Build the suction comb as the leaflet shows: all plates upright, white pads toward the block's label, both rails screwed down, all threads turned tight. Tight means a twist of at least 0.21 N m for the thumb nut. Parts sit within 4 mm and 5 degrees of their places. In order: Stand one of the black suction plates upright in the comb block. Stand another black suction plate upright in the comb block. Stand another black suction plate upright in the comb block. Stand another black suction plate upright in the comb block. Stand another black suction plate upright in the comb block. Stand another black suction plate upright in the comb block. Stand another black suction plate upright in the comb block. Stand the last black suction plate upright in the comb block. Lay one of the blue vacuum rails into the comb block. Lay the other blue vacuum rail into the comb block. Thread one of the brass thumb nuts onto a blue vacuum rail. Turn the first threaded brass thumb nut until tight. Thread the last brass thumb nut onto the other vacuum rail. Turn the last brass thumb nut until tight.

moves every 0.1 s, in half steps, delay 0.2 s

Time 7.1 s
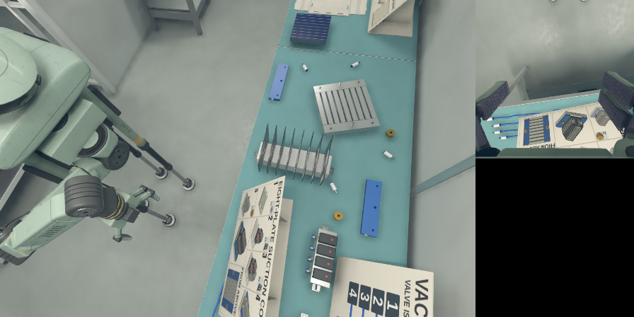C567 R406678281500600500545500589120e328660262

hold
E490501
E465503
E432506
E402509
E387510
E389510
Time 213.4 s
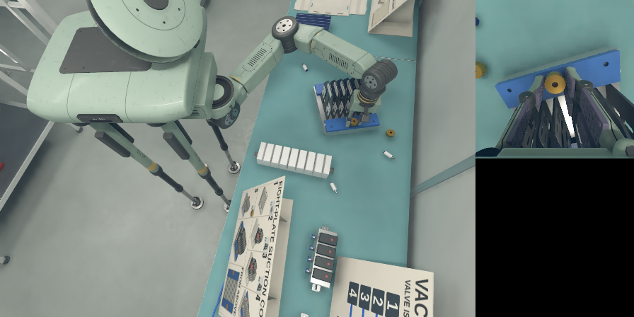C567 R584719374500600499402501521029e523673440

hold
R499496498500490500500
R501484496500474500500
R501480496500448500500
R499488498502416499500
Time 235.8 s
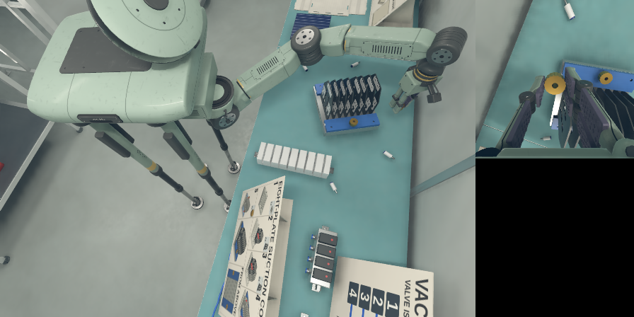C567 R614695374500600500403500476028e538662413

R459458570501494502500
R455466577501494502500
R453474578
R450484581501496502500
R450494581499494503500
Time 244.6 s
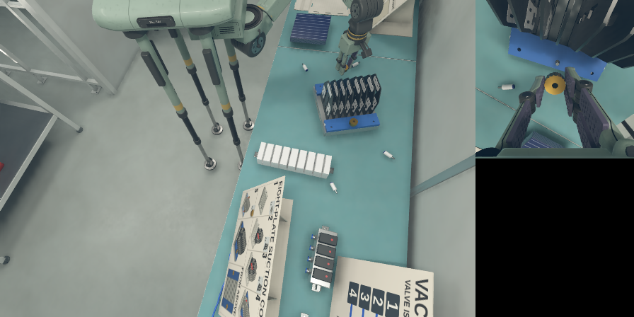C567 R580705427500600500408500461028e549650511

R490500472 B504515500
R490498472 B504515500
R493500473 B503514500
R491500474 B503513500
R491498474 B503513500
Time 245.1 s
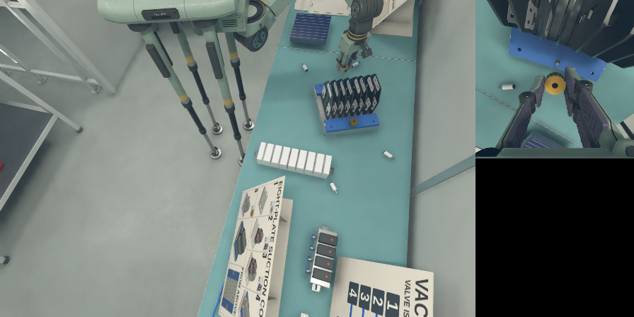C567 R580705427500600500408500462028e555648513

R492500477 B503513500
R491500475 B503513500
R491498475 B503513500
R494498477 B503512500
R492500477 B503512500
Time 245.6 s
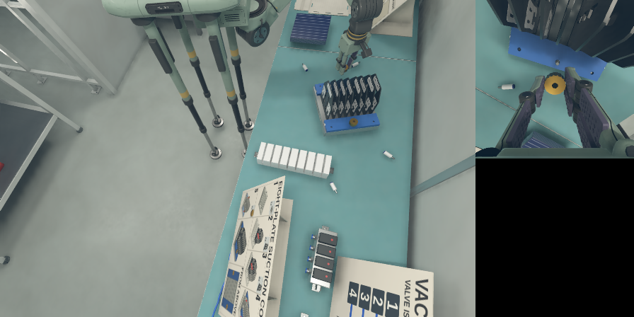C567 R580705427500600500408500461028e559647515

R493500479 B502511500
R493500479 B502510500
R493498481 B502510500
R493500481 B503510500
R495500485 B502509500
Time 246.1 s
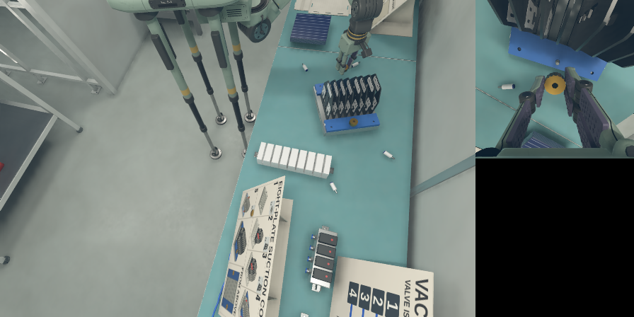C567 R580705427500600500408500461028e563646516

R494500483 B502508500
R494498483 B502508500
R495498485 B502508500
R498500488 B502507500
R496500489 B501506500
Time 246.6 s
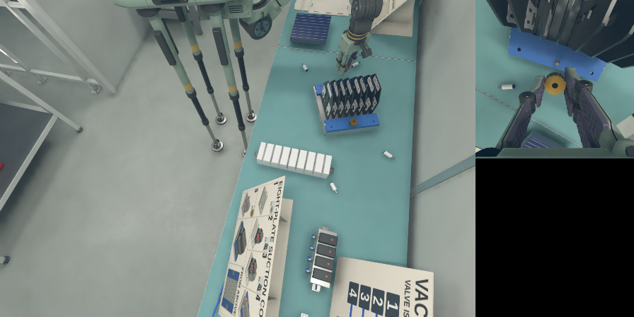C567 R580705427500600500408500461028e566645516

R496500489 B501506500
R496500489 B501505500
R497500491 B501505500
R497500491 B501504500
R497498492 B501504500
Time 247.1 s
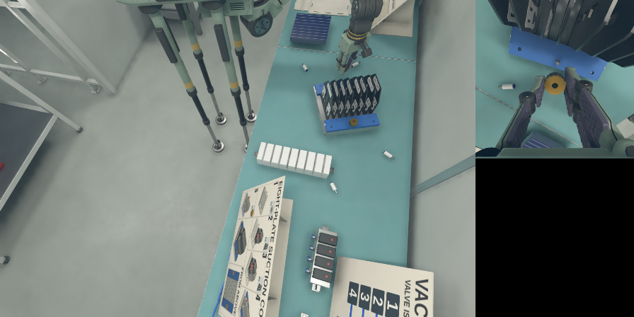C567 R580705427500600500408500462028e568645517

R499498496 B501503500
R499500496 B501503500
R499500496
B500501500
R499500498
